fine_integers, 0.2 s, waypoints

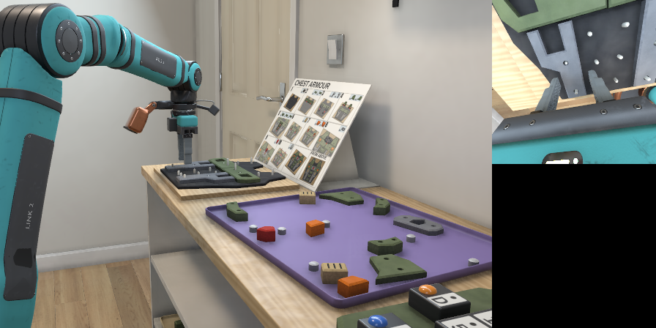R 400 664 57, 0 -1 -100, 23 -97 1, 51. Base. Camera 372 -739 333, 14 97 -21, 99 -14 0
39951,66418,5716,31109,3564,-89,5102,0,0,0

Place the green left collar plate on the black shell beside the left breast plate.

41798,62071,8558,31154,3087,-107,5102,5,17,0
